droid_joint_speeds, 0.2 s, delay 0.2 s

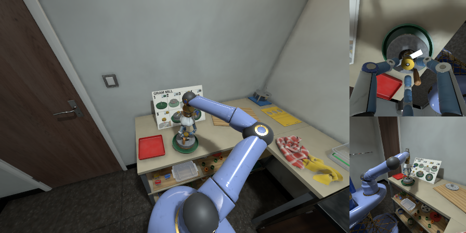R joints -99 -65 -82 105 -65 91 -142, 448 -188 120, 0 0 -100, -97 23 0, 44, tips 0 -29 146, 25 15 146, -28 17 146. Torso joints 487. Base. Camera 16 113 682, 69 -35 -64, -45 -89 0

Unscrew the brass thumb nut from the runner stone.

[0.02, 0.33, -0.25, -0.01, 0.26, -0.29, 1.73, 0.70, 0.000, 0.000, 0.000, 0.000, 0.000, 0.000, 0.000, 0.000, 0.000, 0.000, 0.000, 0.000, 0.00]
